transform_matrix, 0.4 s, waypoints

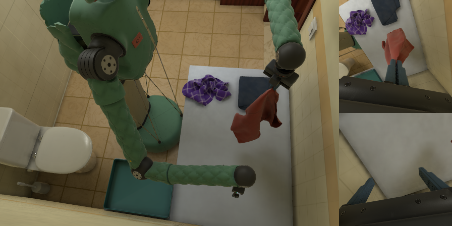R 762 -455 273, 0 0 -100, 0 100 0, 110. L 776 -97 601, 0 0 -100, 91 -42 0, 3. Base. Camera 645 -664 1547, -23 33 -92, 94 33 -11
right matrix: -1.000 0.000 -0.002 0.762 0.000 1.000 0.001 -0.455 0.002 0.001 -1.000 0.273; gripper: 0.110
left matrix: 0.422 0.907 0.004 0.776 0.907 -0.422 0.005 -0.097 0.006 0.002 -1.000 0.601; gripper: 0.003
base: 0.000 0.000 0.000

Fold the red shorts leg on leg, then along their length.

right matrix: -1.000 0.000 -0.002 0.762 0.000 1.000 0.000 -0.455 0.002 0.000 -1.000 0.273
left matrix: 0.423 0.906 0.004 0.776 0.906 -0.423 0.003 -0.097 0.005 0.002 -1.000 0.601; gripper: 0.000
